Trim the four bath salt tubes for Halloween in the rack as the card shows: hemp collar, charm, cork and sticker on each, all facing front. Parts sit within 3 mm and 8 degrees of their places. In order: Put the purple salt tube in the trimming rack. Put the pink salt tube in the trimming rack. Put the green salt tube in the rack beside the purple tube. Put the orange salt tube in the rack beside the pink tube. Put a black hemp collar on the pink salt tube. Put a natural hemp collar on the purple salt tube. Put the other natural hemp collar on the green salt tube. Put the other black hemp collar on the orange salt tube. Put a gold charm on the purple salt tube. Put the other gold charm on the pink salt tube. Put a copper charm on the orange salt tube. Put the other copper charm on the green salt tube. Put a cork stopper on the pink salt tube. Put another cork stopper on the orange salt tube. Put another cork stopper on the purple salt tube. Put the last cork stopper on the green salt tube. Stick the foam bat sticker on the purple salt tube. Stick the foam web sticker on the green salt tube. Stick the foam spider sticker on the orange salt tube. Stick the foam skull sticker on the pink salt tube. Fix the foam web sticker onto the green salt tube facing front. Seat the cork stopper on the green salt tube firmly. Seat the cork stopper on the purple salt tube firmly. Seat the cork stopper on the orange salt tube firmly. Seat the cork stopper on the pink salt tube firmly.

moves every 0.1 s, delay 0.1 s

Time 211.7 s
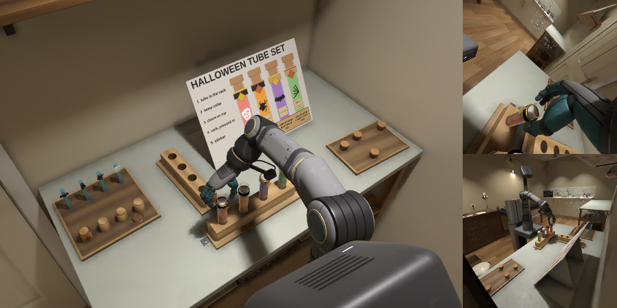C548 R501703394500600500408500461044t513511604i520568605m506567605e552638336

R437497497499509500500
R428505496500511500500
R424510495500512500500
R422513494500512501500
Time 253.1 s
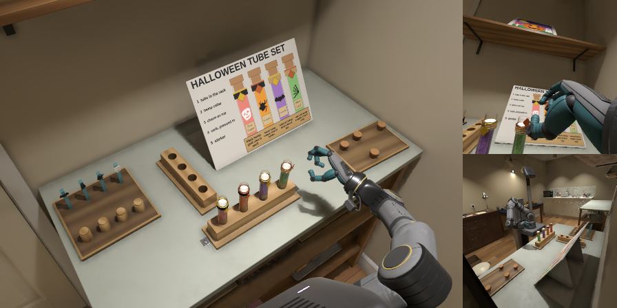C548 R557696416415540534497431572013t514520590i514556592m505536562e583654320

R492521504510516530500e538550498
R491521505510516529500
R492519504509514525500
R492515503507512521500
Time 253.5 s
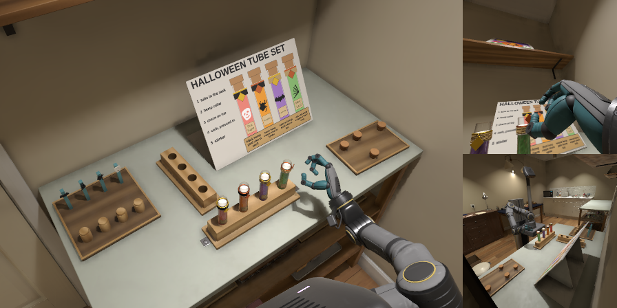C548 R555701418415508551531427562013t515521590i514557591m505536563e594667319

R494510502505508514500
hold
hold
hold
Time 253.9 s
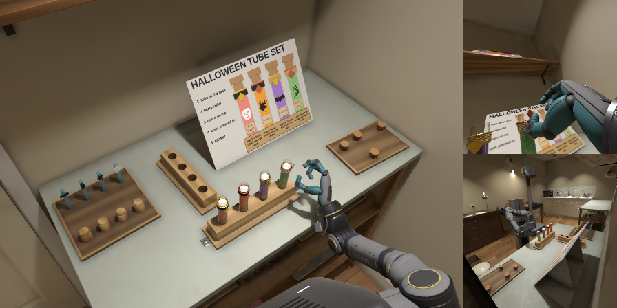C548 R554704419419492559546430554013t515521590i514557591m505536563e599679321

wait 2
R497499503
R494499504
R492498506500499500500
R491498506
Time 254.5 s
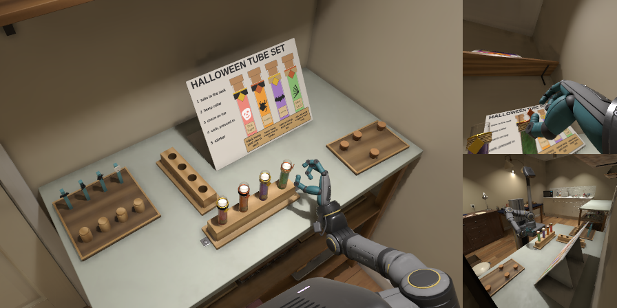C548 R553704419419492559547430554013t515521590i514557591m505536563e599679321

R492498506
R492499505
R493499505
R494499504
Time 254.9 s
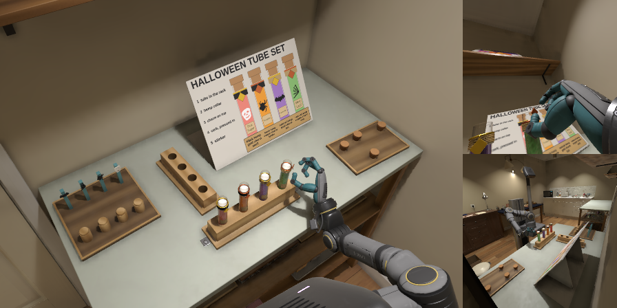C548 R551703420419491558546430555013t515521590i514557591m505536563e599680323

hold
R498500502
hold
hold
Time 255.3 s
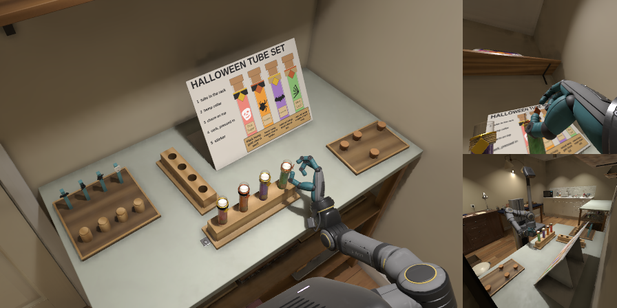C548 R550703421419491558546430555013t515521590i514557591m505536563e599680324

R499500502500499499500
R498500503500498499500
hold
hold
R499501501500499500500
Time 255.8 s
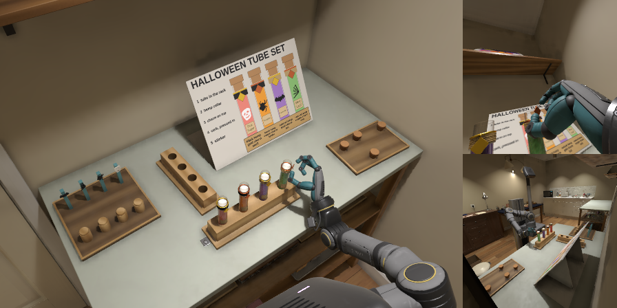C548 R549703422418492557545430555013t515521590i514557591m505536563e599680325

hold
hold
hold
Rt500502500i500498500
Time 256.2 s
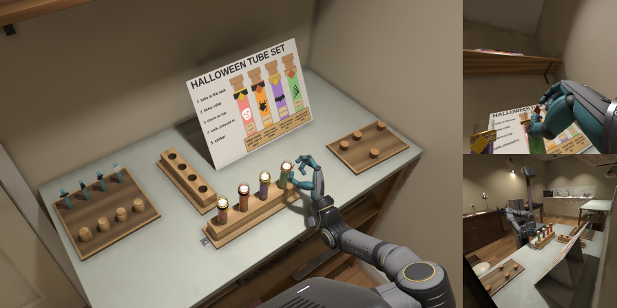C548 R549703422418492556545430556013t515521590i514557591m505536563e599680325

Rt500505500i500495500
hold
Ri501495500
Rt500502500i501495500
Rt500502500i501495500
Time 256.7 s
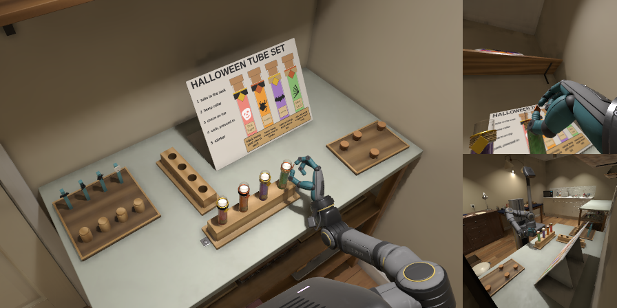C548 R549703422418492556545430556006t515526590i515552591m505536563e599680325

Rt500502500i500495500
Rt500502500i500495500
Rt500499500i500499500
Rt500500499i500498498m500500498
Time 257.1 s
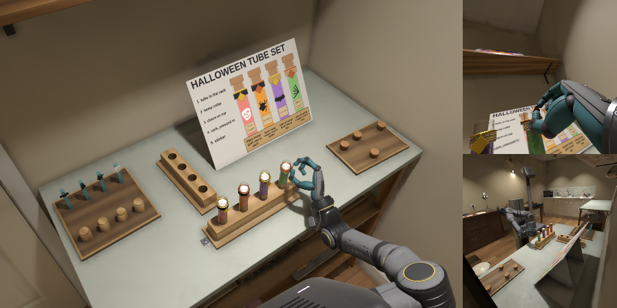C548 R549703422418492556545430556003t515527591i515548592m505536563e599680325

Rm500500497
Rt500504499i500497499
R500499500t500504499m500500497
hold
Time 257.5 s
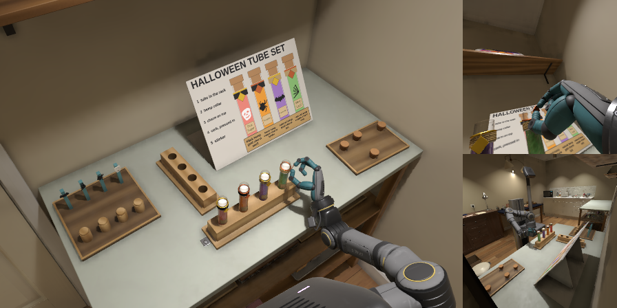C548 R549703422418492556545430556003t515526591i515547592m505536560e599680325

R500498500
Ri501496498m500500499
hold
hold
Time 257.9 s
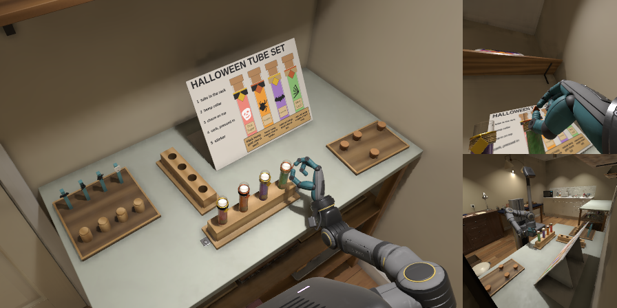C548 R549703422418492556545430556003t514527591i515548592m505536558e599680325

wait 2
R499500501
R498500502
R497499503
R496498503
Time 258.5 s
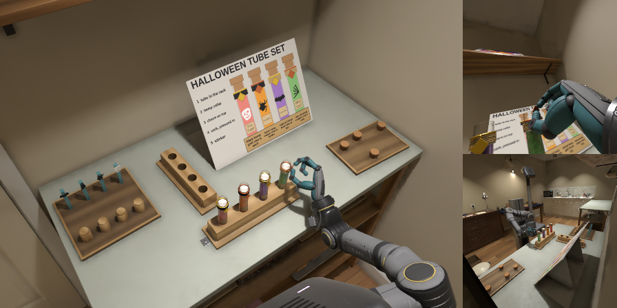C548 R549703422418492556545430556003t514527591i516547592m505536558e599680325

R497497502
R498495501
R499494501
R499492501
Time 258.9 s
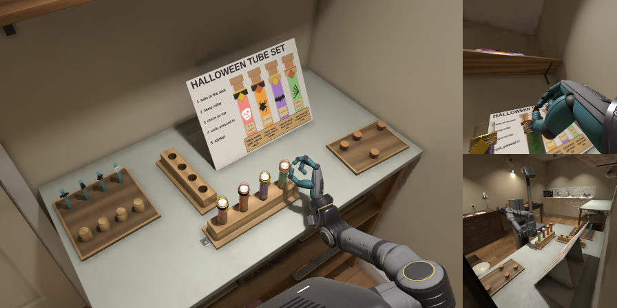C548 R549702422418492556545430556003t514527591i516547592m505536558e598680325

R499491501
R499490500
R500489500
R500488500
